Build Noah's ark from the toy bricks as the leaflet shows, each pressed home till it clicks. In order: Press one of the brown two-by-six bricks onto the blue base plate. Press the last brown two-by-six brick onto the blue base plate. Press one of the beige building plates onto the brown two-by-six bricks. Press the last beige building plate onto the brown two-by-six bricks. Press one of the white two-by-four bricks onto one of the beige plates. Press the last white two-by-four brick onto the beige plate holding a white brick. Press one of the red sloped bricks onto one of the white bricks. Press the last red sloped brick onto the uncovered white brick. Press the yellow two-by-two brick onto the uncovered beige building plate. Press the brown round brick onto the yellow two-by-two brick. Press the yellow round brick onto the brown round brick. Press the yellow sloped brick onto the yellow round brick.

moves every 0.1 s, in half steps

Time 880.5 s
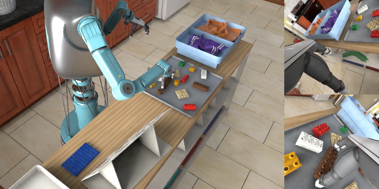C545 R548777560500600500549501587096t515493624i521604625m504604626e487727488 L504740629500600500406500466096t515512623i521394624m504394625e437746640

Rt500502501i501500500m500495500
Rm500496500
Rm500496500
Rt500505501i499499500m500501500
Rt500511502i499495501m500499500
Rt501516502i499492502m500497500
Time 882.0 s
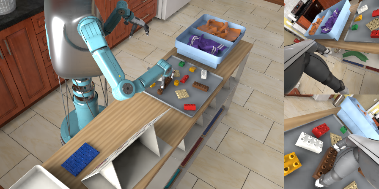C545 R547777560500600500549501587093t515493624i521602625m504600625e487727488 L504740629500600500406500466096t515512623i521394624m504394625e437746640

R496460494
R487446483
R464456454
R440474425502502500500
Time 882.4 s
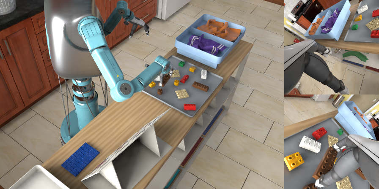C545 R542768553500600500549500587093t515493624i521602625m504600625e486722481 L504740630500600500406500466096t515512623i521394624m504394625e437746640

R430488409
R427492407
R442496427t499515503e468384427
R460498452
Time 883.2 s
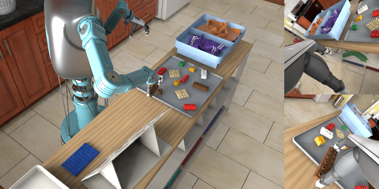C545 R524766531500600501550499587093t514493624i521602625m504600625e473689458 L504740629500600500406500466096t515512623i521394624m504394625e437746640

R474502467
R461500446e404542493
R440498417e350560501
R423498396498500500500e323572525
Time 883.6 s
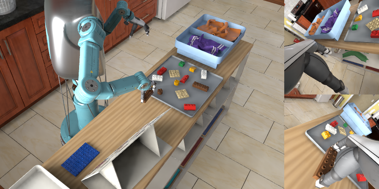C545 R515766517500600501550499587093t514493624i521602625m504600625e452698457 L504740629500600500406500466096t515512623i521394624m504394625e437746640

R417500392e328570548
R419502398498510502500e349562567
R425504404498528502500e368556583
R434504415500548502500e387556598
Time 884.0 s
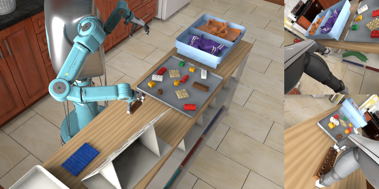C545 R499766496501600500561500579093t514493624i521602625m504600625e419711470 L504740629500600500406500466096t515512623i521394624m504394625e437746640

R442506427500562502500e405542597
R449506436500570502500e420520586
R453504440498572502500e432504575
R455502442498572500500
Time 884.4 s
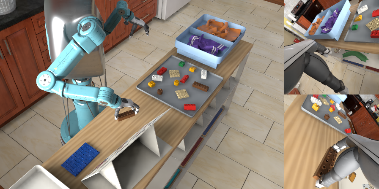C545 R488766482500600500592500540093t514493624i521602625m504600625e401716488 L504740629500600500406500466096t515512623i521394624m504394625e437746640

R457502444500570500500
R459504446500570500500
R461504446500572500500e469498556
R459506448500572500500e468480538
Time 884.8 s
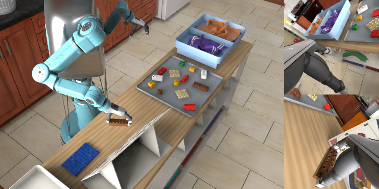C545 R480767472500600501600500496093t514493624i521602625m504600625e392716501 L504740629500600500406500466096t515512623i521394624m504394625e437746640

R459506448498570500500e471472525
R460506450498570500500e477478523
R458506452500572500500e485486521
R458506454500572500500t502516503i499495502e491496518
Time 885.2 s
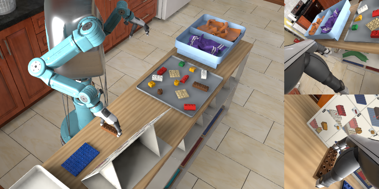C545 R470768460500600501581500442093t514493624i521602625m504600625e387712506 L504740629500600500406500466096t515512623i521394624m504394625e437746640

R460504452500570500500e497502512
R460506450500570500500e502504502
R460506450500572500500t500513502i500492502m500495501e508504490
R462506450498572500500e513508481
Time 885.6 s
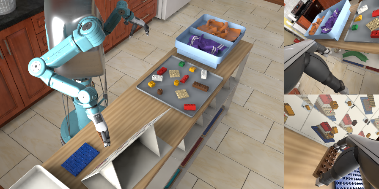C545 R462769450500600501542500409092t516495625i521603625m504602625e387712507 L504740629500600500406500466096t515512623i521394624m504394625e437746640

R461504448498572502500e521526485
R461504446500572502500e527532481
R459504446500572500500e533536480
R457504442500572500500e539538476
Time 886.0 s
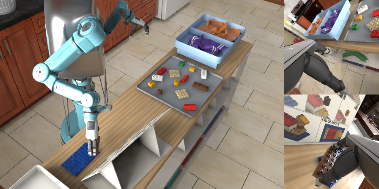C545 R453770438501600500492500400092t516495625i521603625m504602626e392717503 L504740629500600500406500466096t515512623i521394624m504394625e437746640

R457506442500570500500
R457506444500564502500t498513501
R460504450500554502500
R466504458500542502500
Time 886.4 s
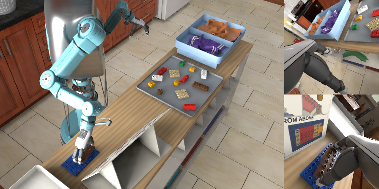C545 R444771427500600500451500413092t514495624i521603625m504602626e400724498 L504740629500600500406500466096t515512623i521394624m504394625e437746640

R476504469500530500500
R487504483500516500500
R496502492500506500500
hold
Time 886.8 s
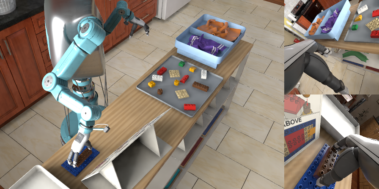C545 R442772424501600500442500419092t514495624i521603625m504602626e403725495 L504740629500600500406500466096t515512623i521394624m504394625e437746640

hold
R500506502500500502500t501513502m500494500
R498512502
R498518502500502502500
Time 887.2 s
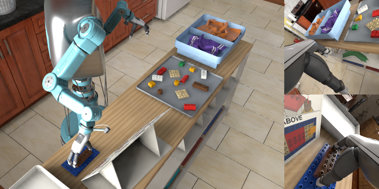C545 R442773424500600500441500419092t514495624i521603625m504601625e404726495 L504740629500600500406500466096t515512623i521394624m504394625e437746640

R500518504
R500514502
R498510500
hold
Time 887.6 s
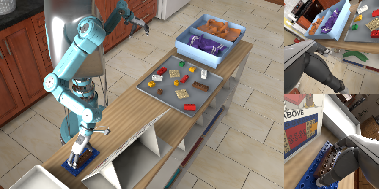C545 R442776424499600500441500419092t514495624i521603625m504601625e404727496 L504740630500600500406500466096t515512623i521394624m504394625e437746640

hold
Rt500510502i500495502m500496501
R502500500t500503501i500498501m500499501
R500500500t500499500i500501500m500501500
R500498500t500499500
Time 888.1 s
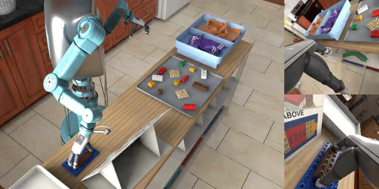C545 R442776424499600500441500419095t514493624i521604625m504602626e405727496 L504740629500600500406500466096t515512623i521394624m504394625e437746640

R500488500t500499500i500502499m500502499
R500476498t500498500i500502499m500503500e494488492
R500472496500500498500t500494499i500505498m500506499e492486490
R498474496t501494498
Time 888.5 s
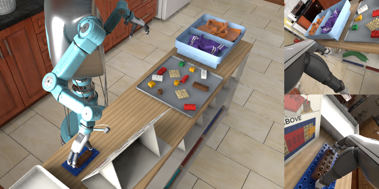C545 R442772424500600500441500419096t514490624i521606624m504606625e403725495 L504740629500600500406500466096t515512623i521394624m504394625e437746640

R498484496i500502499
hold
hold
hold
Rt500503501i500498501m500497501
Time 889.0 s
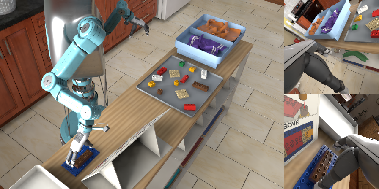C545 R441770423500600500441500419096t515485622i521608623m504609624e403724494 L504740629500600500406500466096t515512623i521394624m504394625e437746640

Rt500509502i500492502m500491501
Rt500512502i500489502m500488501
Rm500488500
Rt500508501i500492501m500488500
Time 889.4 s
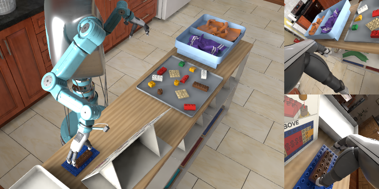C545 R441770423500600500441500419086t515497624i521598625m504597625e403724494 L504740629500600500406500466096t515512623i521394624m504394625e437746640

Rt500510500i500489500m500488500
Rt500512500i500487500m500488500
Rt500511500i500488500m500490500
Rt500504500i500494500m500495500
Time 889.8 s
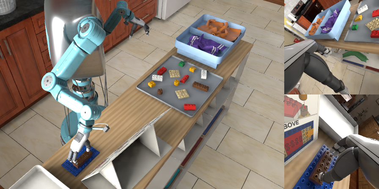C545 R441770423500600500441500419060t515509624i521584625m504582625e403724494 L504740629500600500406500466096t515512623i521394624m504394625e437746640

Rt500504500i500495500m500497500
Rt500503500
Rt500504500
Rt500505500i500496500m500497500
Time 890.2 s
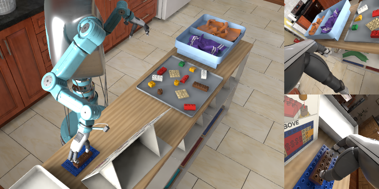C545 R441770423500600500441500419052t515513625i521579625m504580625e403724494 L504740629500600500406500466096t515512623i521394624m504394625e437746640

Rt500501500i500499500m500499500
Ri500501500
Rt500499500i500502500m500501500
R500502500m500501500
R500510500
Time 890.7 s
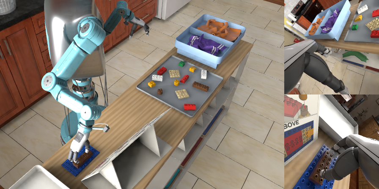C545 R441770423500600500441500419050t515514625i521579625m504579625e403724494 L504740629500600500406500466096t515512623i521394624m504394625e437746640

R500518500
R500522502
R498524504
R496530506
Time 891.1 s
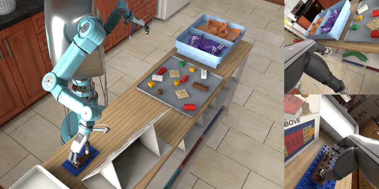C545 R442772423500600499441499419050t515514624i521580625m504579625e404725495 L504740630500600500406500466096t515512623i521394624m504394625e437746640

R496538506
R496544506i500500501
R496550506t500501500m500502501
hold
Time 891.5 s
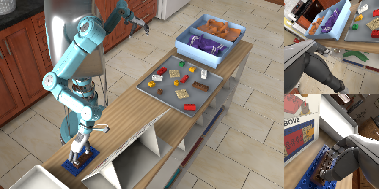C545 R441772423500600496441497419050t515513624i521578625m504577625e404726496 L504740630500600500406500466096t515512623i521394624m504394625e437746640

R498548506t500502500m500503501
R498536506t500503500
R500520504m500504501
R500506502i500501502
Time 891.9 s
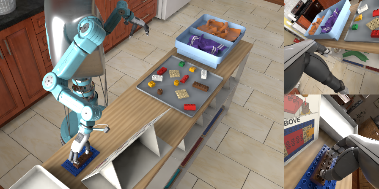C545 R441772423500600497441497419049t515514624i521579625m504579625e404726496 L504740630500600500406500466096t515512623i521394624m504394625e437746640

R500492502
R500486502t500500501i500501501m500503500
R500482500t500499500m500500499
R500488500i500500499m500498500
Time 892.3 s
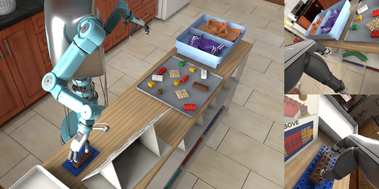C545 R441769423500600500441500419051t515515625i521580627m504581625e403725495 L504740629500600500406500466096t515512623i521394624m504394625e437746640

Rm500498500
hold
hold
R504504506
R506510510
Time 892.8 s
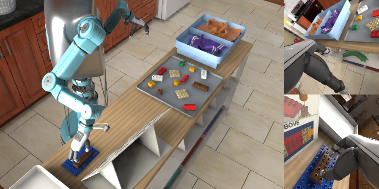C545 R442770424500600500441500419050t515514624i521580626m504580625e403725495 L504740629500600500406500466096t515512623i521394624m504394625e437746640

R506516508
R504518504e500502502
R502520502
R500524502
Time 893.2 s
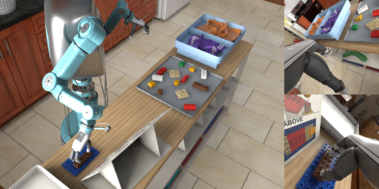C545 R443772425500600500441500420051t514514624i521580626m504580625e404725495 L504740630500600500406500466096t515512623i521394624m504394625e437746640

R500532504
R500540506
R500546506
R500550508t502502501i500499500
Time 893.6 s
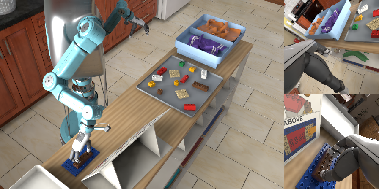C545 R443772425501600499441499419051t514513624i521580626m504579624e404726495 L504740630500600500406500466096t515512623i521394624m504394625e437746640

R498552508
R498550506m501500502
R502506494500500500500i500500499m501501502
Rt503501502m501502503
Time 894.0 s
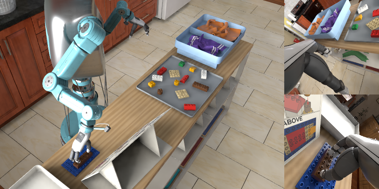C545 R443772424501600500441500420050t515514624i521579625m504579625e404726495 L504740630500600500406500466096t515512623i521394624m504394625e437746640

hold
R500508504t501500500i500501500
Rm500500499
R500506500
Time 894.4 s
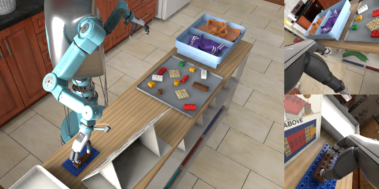C545 R443772424501600499441500419051t515515625i521580625m505581626e404726495 L504740630500600500406500466096t515512623i521394624m504394625e437746640

R500504500t500498500
R498502500500500502500
R500498500t500498500
R500490500
R500482500
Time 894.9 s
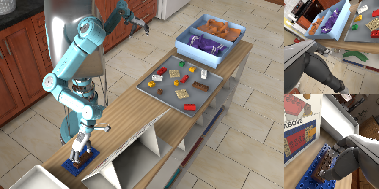C545 R443770424501600499441500419052t516513625i521580625m505581626e404726495 L504740629500600500406500466096t515512623i521394624m504394625e437746640

R498482500
R500488500
R500496500
hold
Rt499500500
hold
R502500502t500497500i500503501m500503500
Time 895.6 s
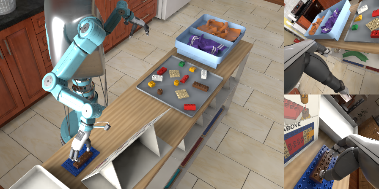C545 R443768424500600499441500419052t515513625i521580625m505581626e403725495 L504740629500600500406500466096t515512623i521394624m504394625e437746640

R515500513500496500500t500492500i500509501m500508500
R529498529500492500500t500487500i500513500m500513500
R548498548500488500500t500483500i500514500m500516500
R565498563500484500500t500483499i500513500m500517500e508512508
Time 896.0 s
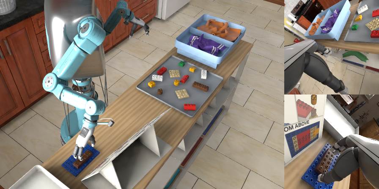C545 R448768430500600499445500417078t515500625i521594626m505594626e404727496 L504740629500600500406500466096t515512623i521394624m504394625e437746640

R584498580500478500500t500485497i500514497m500515498e516516505
R598498589500474500500e524516495
R605498593502470500500i500505498e531514482
R603496591502468500500e541516478
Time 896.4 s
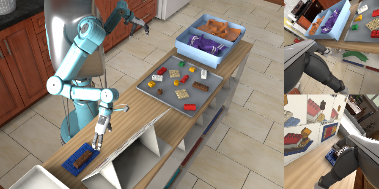C545 R468768448500600499461499408096t515486622i521604625m504608624e409730495 L504740629500600500406500466096t515512623i521394624m504394625e437746640

R601494593502468500500e551522480
R599494593502468500500e561526479
R599496591502466500500
R600500587502464500500e583554528
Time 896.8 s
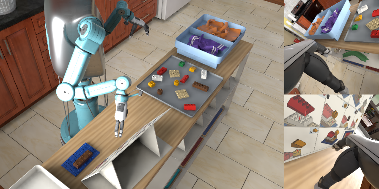C545 R488767467500600499484499401096t515485622i521605624m504609624e421735491 L504740629500600500406500466096t515512623i521394624m504394625e437746640

R602500589502464500500e594574578
R605500595502464500500e596566587
R603500597500464500500e589540562
R601500597500462500500e584522538
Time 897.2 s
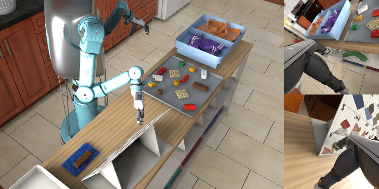C545 R510766487500600500510500400096t515485622i521605624m504609624e440747505 L504740630500600500406500466096t515512623i521394624m504394625e437746640

R601500595500462500500e583512526
R605500595500462500500e584510534
R608500589502462498500
R610502583502464498500
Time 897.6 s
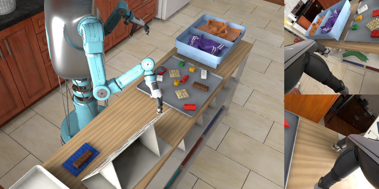C545 R532766506500600499537499407096t515485622i521605624m504609624e459749512 L504740629500600500406500466096t515512623i521394624m504394625e437746640

R610504579502464500500
R610506579502464500500
R614506581502464498500
R616508580502466498500e584472532
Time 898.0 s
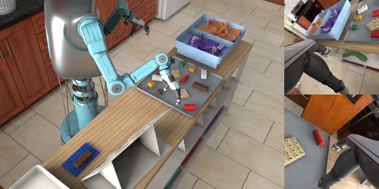C545 R555767523499600499559499419096t515485622i521606624m504609624e477746520 L504740629500600500406500466096t515512623i521394624m504394625e437746640

R616508578502468500500
R614508577502468500500
R614506579502468498500
R612504579502470498500e582436536
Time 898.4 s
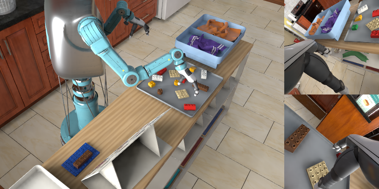C545 R576768537499600498574500433096t515485622i521606624m504609624e494737529 L504740629500600500406500466096t515512623i521394624m504394625e437746640

R599504569504476498500e576432532
R583506554504482498500e562436535
R560508543504486498500
R542504530502492498500
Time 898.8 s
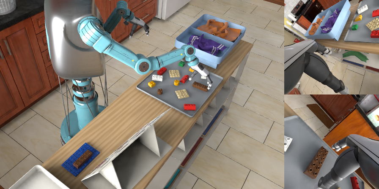C545 R596769551499600498584500446096t515485622i521606624m504609624e508723536 L504740629500600500406500466096t515512623i521394624m504394625e437746640

R521504515502496500500
R506502506
hold
hold
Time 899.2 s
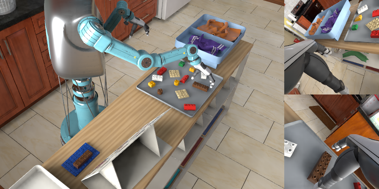C545 R600769554500600499586500449096t515485622i521606624m504609624e510720539 L504740629500600500406500466096t515512623i521394624m504394625e437746640

hold
hold
R500514500
R500526500
